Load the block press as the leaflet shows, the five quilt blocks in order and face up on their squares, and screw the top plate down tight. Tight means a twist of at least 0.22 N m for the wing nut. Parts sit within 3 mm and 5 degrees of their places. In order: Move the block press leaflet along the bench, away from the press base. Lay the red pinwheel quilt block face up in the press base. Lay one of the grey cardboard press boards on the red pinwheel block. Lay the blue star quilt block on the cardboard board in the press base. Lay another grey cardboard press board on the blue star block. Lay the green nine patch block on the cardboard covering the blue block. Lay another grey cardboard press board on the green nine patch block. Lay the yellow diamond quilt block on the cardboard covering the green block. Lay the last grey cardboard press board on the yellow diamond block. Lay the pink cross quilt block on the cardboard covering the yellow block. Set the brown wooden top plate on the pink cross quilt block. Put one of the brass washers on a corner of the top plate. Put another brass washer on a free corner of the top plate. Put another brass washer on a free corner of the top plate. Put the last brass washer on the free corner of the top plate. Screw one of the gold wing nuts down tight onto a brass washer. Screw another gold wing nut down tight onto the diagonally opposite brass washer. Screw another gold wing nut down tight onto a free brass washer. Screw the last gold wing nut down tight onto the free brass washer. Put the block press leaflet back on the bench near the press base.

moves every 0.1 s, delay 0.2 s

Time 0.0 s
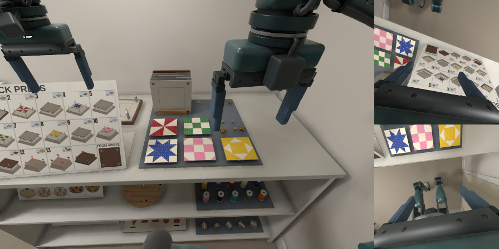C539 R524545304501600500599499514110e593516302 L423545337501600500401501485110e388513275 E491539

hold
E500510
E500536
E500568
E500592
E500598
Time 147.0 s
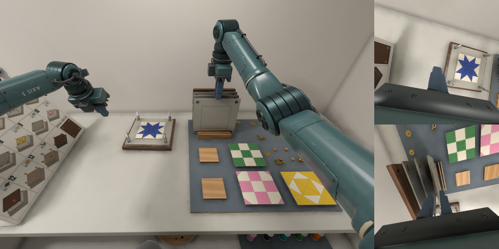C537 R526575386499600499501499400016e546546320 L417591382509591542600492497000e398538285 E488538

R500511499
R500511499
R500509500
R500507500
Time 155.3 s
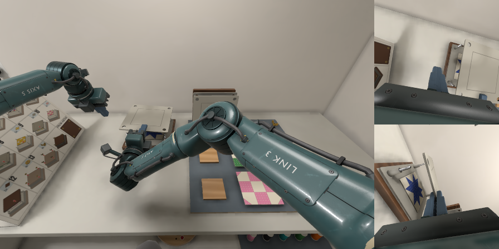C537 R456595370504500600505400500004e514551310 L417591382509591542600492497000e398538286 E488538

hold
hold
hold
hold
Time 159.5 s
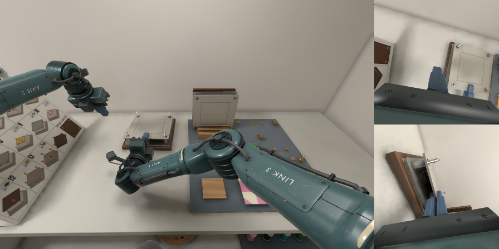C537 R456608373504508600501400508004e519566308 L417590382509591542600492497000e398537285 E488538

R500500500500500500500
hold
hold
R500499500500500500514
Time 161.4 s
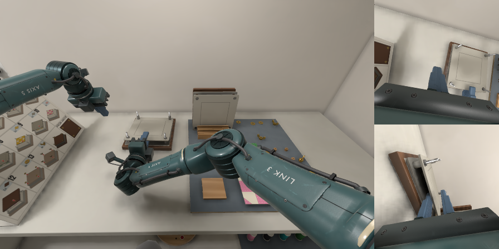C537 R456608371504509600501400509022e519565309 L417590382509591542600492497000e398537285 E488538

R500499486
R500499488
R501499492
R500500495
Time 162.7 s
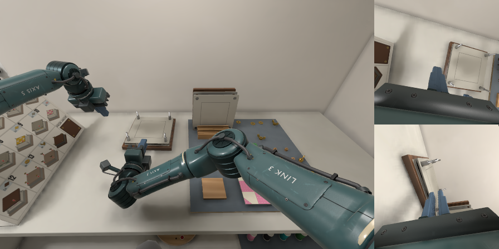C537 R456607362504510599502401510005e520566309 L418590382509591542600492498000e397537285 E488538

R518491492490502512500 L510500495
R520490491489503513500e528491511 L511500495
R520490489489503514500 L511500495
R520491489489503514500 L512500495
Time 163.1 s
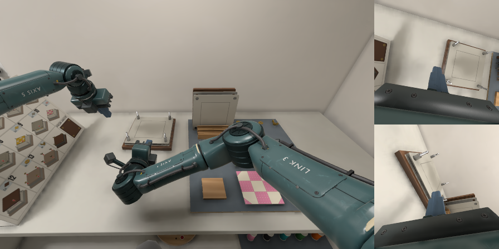C537 R462603359503524597517404523000e529563313 L421591380509591542600492498000e396537285 E488538

R522493492489504514500 L515501494
R524495495489505513500 L519501492500499500500
R527498497490507513500 L523501491500498500500
R529501500490509512500e529501501 L526502490500498500500
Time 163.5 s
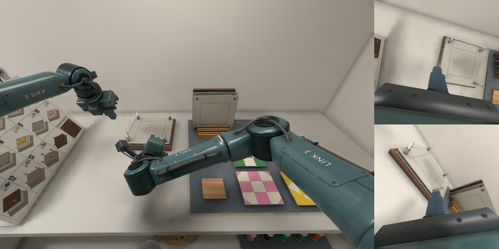C537 R472600355501540592538415536000e542562317 L427591377508590542600492498000e396536284 E488538

R530503501490510512500 L528504490500498500500
R530502502490510512500 L529505490500497500500
R530503502489510512500 L530504490
R529502502490510512500 L529503490500498500500
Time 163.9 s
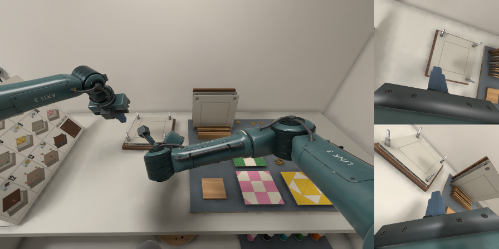C537 R485600354504554584558430542000e555562317 L438592373507590542600492501000e397535285 E488538

R528502502490510512500 L528503490500497500500
R529502502490510512500e531499493 L529503490
R528502501490509512500 L528502490499498500500
R526501501491509511500 L527502490499497500500
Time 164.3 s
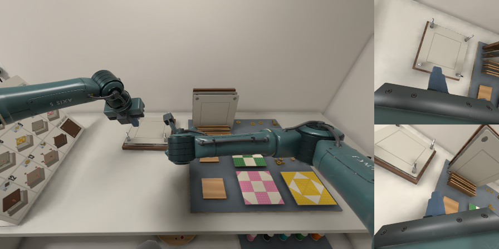C537 R497601356505567574575449541000e568564315 L451594369505590543600492505000e400534287 E488538

R526502502490509511500 L527502490
R527503502490509512500 L528503491500498500500
R528502501490510512500 L529504491500498500500
R529502501490510512500 L530504491500497500500
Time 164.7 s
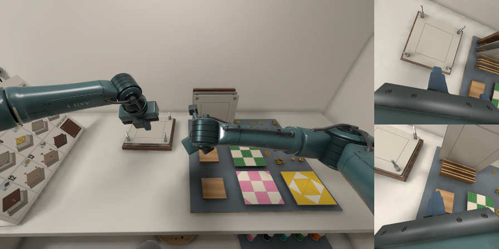C537 R509602356501578563588469536000e581564310 L463594365504591542599492508000e406533290 E488538

R528501501490509512500 L529504491500497500500
R529502501490509512500 L528504491500498500500
R528502501490509511500 L528504491500498500500
R527503502491509510500e522492484 L529506492500498500500
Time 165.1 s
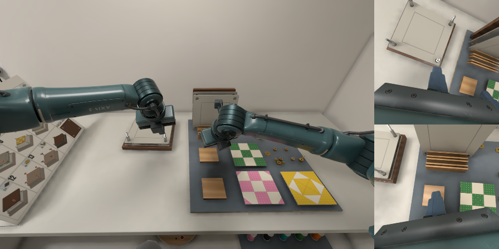C537 R522603356494586551596491526000e594563304 L476596361502591542599492512000e413533293 E488538

R525504504493507508500 L531511494
R523507506495504505500 L533516496500499500500
R520510508498502503500 L535520498
R519512510 L535523499
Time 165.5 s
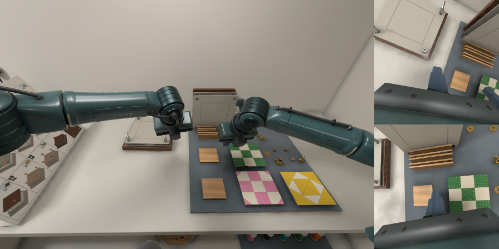C537 R533605358488590541599507515000e603561297 L489600358501591542599492515000e423535296 E488538

R517511510500500500500 L533522500
R515510508 L529518500
R510506506 L520513500
R506504504 L512508500
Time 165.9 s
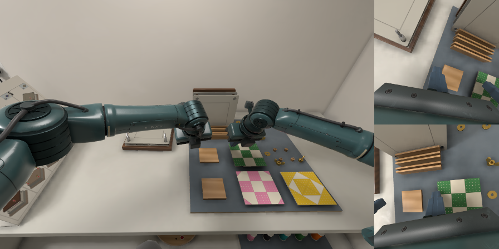C537 R541610362486591540599508514000e607561293 L503609357501591542599492515000e437541298 E488538

R503502502 L506504500
hold
L500500500
hold
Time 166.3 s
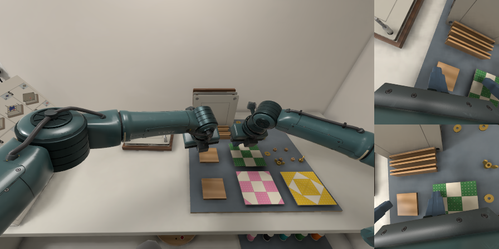C537 R543612363487591540599508514000e608561292 L508612357501591542599492515000e444544297 E488538

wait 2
B500498495
B499492481
B497485464
L502500500500500500500 B497480455
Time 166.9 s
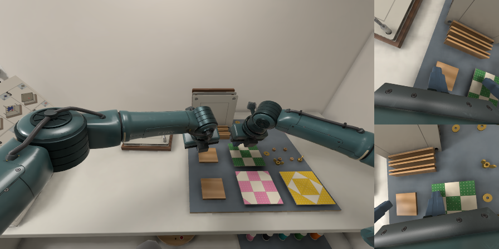C537 R544611363487591540599508514000e608561292 L508612357501591542599492515000e443544297 E488538

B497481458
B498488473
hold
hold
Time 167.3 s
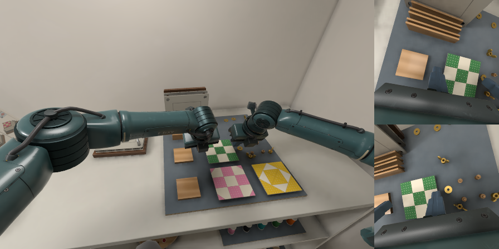C537 R543612363487591540599508514000e606561293 L508613357501591542599492515000e441544297 E488538

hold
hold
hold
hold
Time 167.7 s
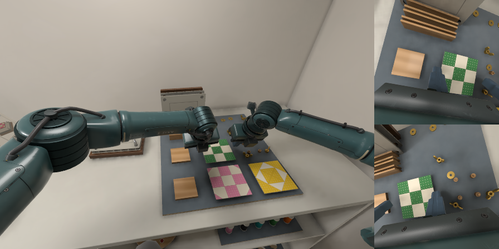C537 R543612363487591540599508514000e608561292 L508612357501591542598492515000e444544297 E488538

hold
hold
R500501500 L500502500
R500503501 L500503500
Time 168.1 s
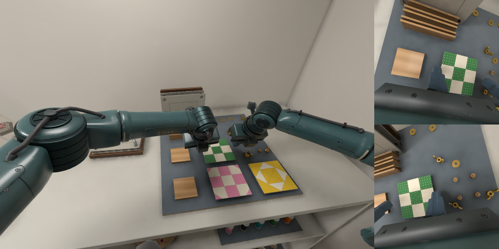C537 R543612363487591540599508514000e608561292 L508612357501591542598492515000e444544297 E488538

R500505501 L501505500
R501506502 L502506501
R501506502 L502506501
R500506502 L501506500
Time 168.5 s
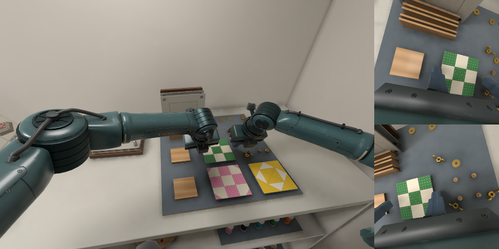C537 R543613363487591540599508514000e608561292 L508614357501591542598492515000e444545297 E488538

R500507502 L501507500
R500507501 L501507501
R500507500 L501506501
R500507500 L501506500
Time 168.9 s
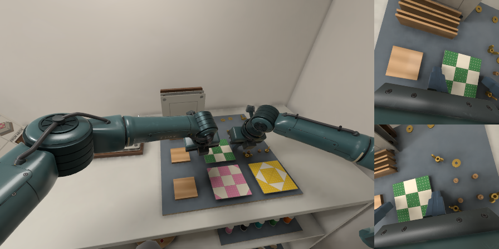C537 R544616364487591540599508514000e607562292 L509617358501591542598492515000e445547297 E488538

R500506500 L500506500
R500503500500501499500 L500504500
R500501500 L500502500
R499500500500500500500
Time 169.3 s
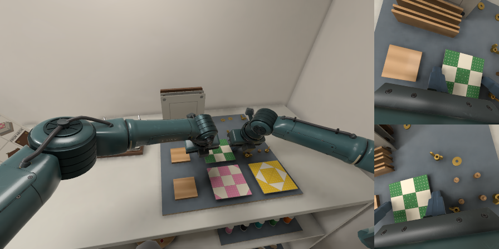C537 R544619364487591540599508514000e607563292 L509619358501591542599492515000e446549297 E488538

hold
R500500500
R500500500
R498500500 L502500501
R495500499 L505500501
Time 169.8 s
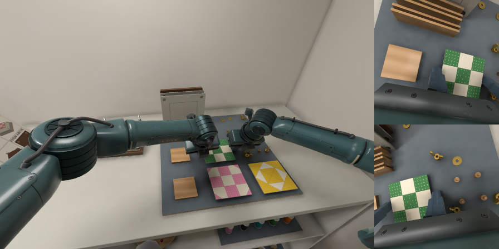C537 R544619364487591540599508513000e607564292 L509620358501591542599492515000e446549297 E488538

R493500499 L507500501
R492500499 L508500501
R491500498 L509500500
hold
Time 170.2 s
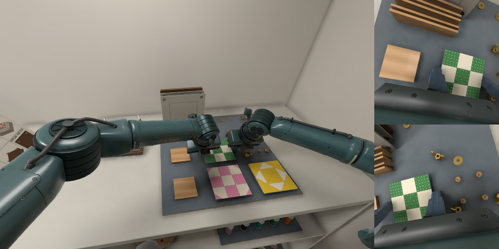C537 R543619364489591541599507513000e606564293 L510620359500591542598493516000e448549297 E488538

R492500498
hold
L508500498
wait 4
L508499499
R491499498 L508498499
R491497498 L508497499
R492495498 L508495498
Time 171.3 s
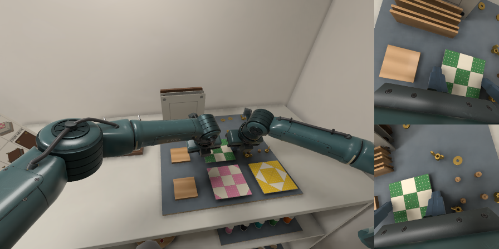C537 R543619364490591541599506512000e606564293 L510620359499591542598494516000e449549296 E488538

R492493498 L509493498
R492492499 L508492499
R490492499 L507492499
R489493498 L506492498
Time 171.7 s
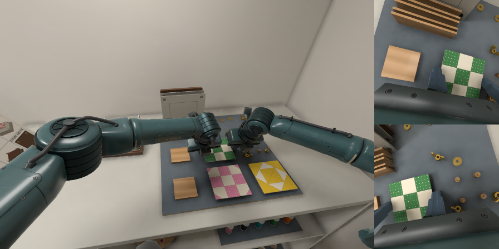C537 R543617364490591541599506512000e606564293 L510618359499591542598494516000e449548297 E488538

R487493498 L504492498
R485493498 L501493499
R483494498 L500494499
R482495498 L499494499
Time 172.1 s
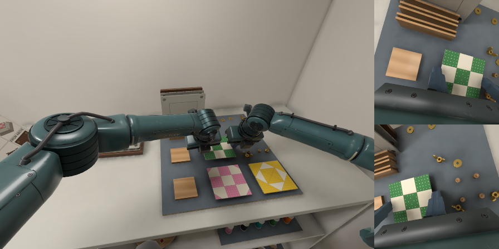C537 R542614364490591541599506512000e605563294 L509615359499591542598494516000e447546297 E488538

R482495498 L499494498
R482495498 L498495498
R482495498 L498495499
R483494499 L498494499
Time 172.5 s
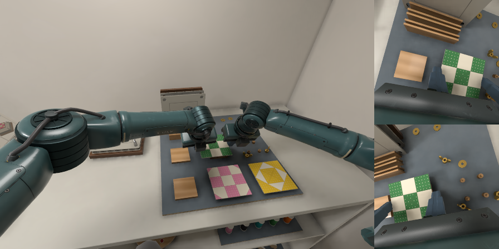C537 R538612364490591541599506512000e603563296 L505613359499591542598494516000e443545297 E488538

R483494499 L498494499
R482495498 L497494499
R483495498 L497495499
R484495498 L497495499
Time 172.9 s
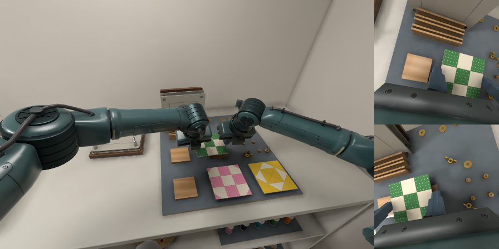C537 R534610364490591541599506512000e601564298 L501611359499591542598494516000e439543298 E488538

R484495499 L497495499
R483495499 L497494499
R483494499 L497494499
R484495498 L497495499
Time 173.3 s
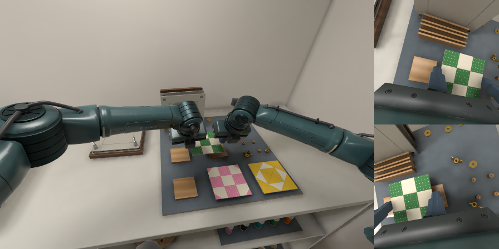C537 R530608364489591540599506512000e598564300 L497609359499591542598493516000e434542297 E488538

R485495498 L498495499
R484495498 L497495499
R483495499 L496495499
R484495499 L496494499
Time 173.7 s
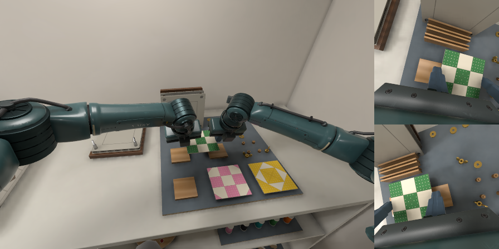C537 R526606364489591540599506512000e595564302 L493607359499591542598493516000e430540297 E488538

R484495499 L497494499
R485495499 L497494499
R485495498 L497495499
R484494498 L497495499
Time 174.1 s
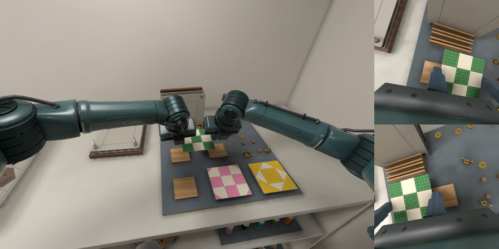C537 R522604364489591540599506512000e592564304 L488605359499591542598493516000e426539296 E488538

R484494498 L496495500
R484495499 L496494500
R484495499 L496494499
R485495499 L497495499
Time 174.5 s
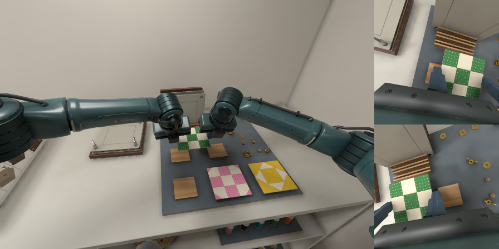C537 R518602364489591540599506512000e589564306 L484603359499591542598493516000e422538296 E488538

R485495498 L497495500
R485495498 L496494500
R485495498 L497494499
R486495499 L498496499
